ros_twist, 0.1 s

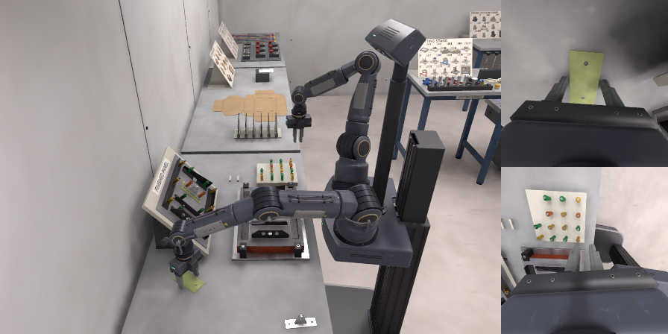R 300 -364 1072, 0 0 -100, -97 -26 0, 17. L 653 348 862, 0 0 -100, -48 -88 0, 65. Base. Camera 255 1279 1966, 14 -83 -54, -99 -15 -3

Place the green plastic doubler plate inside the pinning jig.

right_twist: {linear: {x: 0.000, y: 0.000, z: 0.000}, angular: {x: 0.00, y: 0.00, z: 0.00}}
right_gripper: {position: 0.017}
left_twist: {linear: {x: 0.000, y: 0.000, z: 0.000}, angular: {x: 0.00, y: 0.00, z: 0.00}}
left_gripper: {position: 0.040}
cmd_vel: {linear: {x: 0.000, y: 0.000}, angular: {z: 0.00}}
